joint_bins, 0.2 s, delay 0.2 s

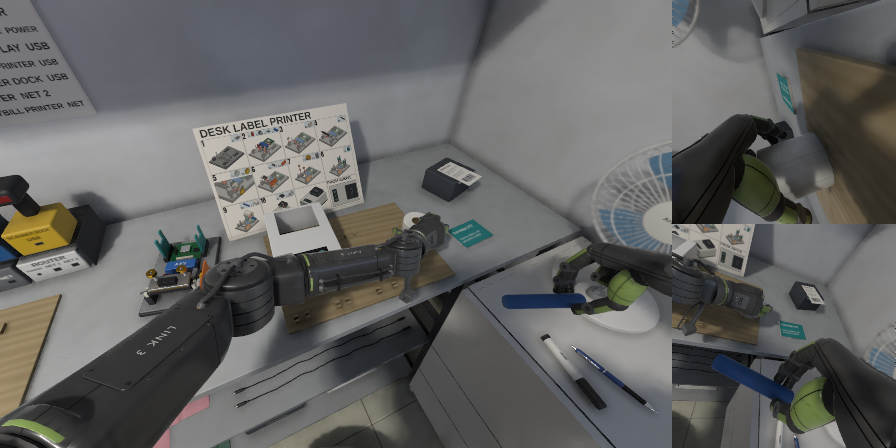R joints 106 108 -94 136 84 -65 33, 330 -363 1012, 0 17 -98, 100 0 0, 16, tips 14 32 123, 23 64 125, 6 63 125, -10 43 56, -22 42 51. L joints 66 -12 -91 55 1 -36 5, 617 -212 876, 88 11 -47, -13 99 -1, 90, tips 15 5 124, 24 -99 125, 6 -100 125, -10 -41 66, -21 -39 60. Torso joints 409. Base. Head 0 43. Camera 104 -4 1382, 73 0 -69, 0 -100 0

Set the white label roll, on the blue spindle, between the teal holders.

128 128 128 128 128 128 128 2 128 128 128 128 128 128 128 128 128 128 128 128 128 128 128 128 128 128 128 128 128 128 203 128 127 128 128 130 128 128 130 128 128 128 128 128 128 128 128 128 128 128 128 128
